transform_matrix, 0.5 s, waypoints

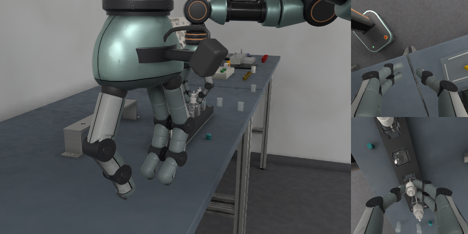R 369 -354 926, 0 -1 -100, 87 -50 0, 12, tips 0 -14 145, 12 15 146, -12 15 146. L 421 333 1013, 0 0 -100, 60 80 0, 26, tips 0 22 146, 12 -21 146, -12 -21 147. Base. Camera 374 656 1164, 5 -96 -28, -100 -5 0
right matrix: 0.501 0.865 -0.001 0.369 0.865 -0.501 -0.005 -0.354 -0.005 0.002 -1.000 0.926; gripper: 0.012; thumb: 0.000 -0.014 0.145; index: 0.012 0.015 0.146; middle: -0.012 0.015 0.146
left matrix: -0.799 0.601 0.000 0.421 0.601 0.799 -0.002 0.333 -0.001 -0.001 -1.000 1.013; gripper: 0.026; thumb: 0.000 0.022 0.146; index: 0.012 -0.021 0.146; middle: -0.012 -0.021 0.147
base: 0.000 0.000 0.000

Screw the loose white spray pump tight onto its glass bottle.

right matrix: 0.999 -0.037 0.005 0.371 -0.036 -0.999 -0.005 -0.353 0.005 0.005 -1.000 0.926; gripper: 0.000; thumb: 0.000 0.003 0.137; index: 0.012 0.002 0.141; middle: -0.012 0.001 0.141
left matrix: -0.799 0.601 0.000 0.421 0.601 0.799 -0.002 0.333 -0.001 -0.002 -1.000 1.013; thumb: 0.000 0.022 0.145
